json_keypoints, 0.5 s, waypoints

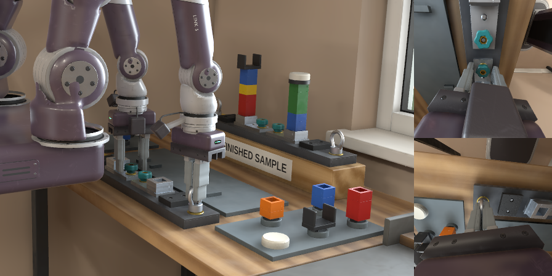R 301 -219 59, 0 0 -100, -26 97 0, 8. L 305 49 48, 0 0 -100, -98 19 0, 42. Base. Camera -398 -1258 448, 56 80 -22, 83 -56 4
{"right": {"points": [300.4, -219.2, 179.4, 304.1, -232.0, 59.4, 297.0, -205.4, 59.5]}, "left": {"points": [305.6, 48.8, 168.4, 274.9, 54.5, 48.5, 335.7, 42.9, 48.3]}, "base": [0.0, 0.0, 0.000]}

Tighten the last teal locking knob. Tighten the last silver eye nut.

{"right": {"points": [300.7, -219.9, 179.7, 310.7, -258.5, 59.5, 290.7, -180.3, 59.8]}, "left": {"points": [305.4, 48.7, 168.6, 287.4, 23.2, 48.7, 322.9, 73.9, 48.6]}, "base": [0.0, -0.1, 0.000]}
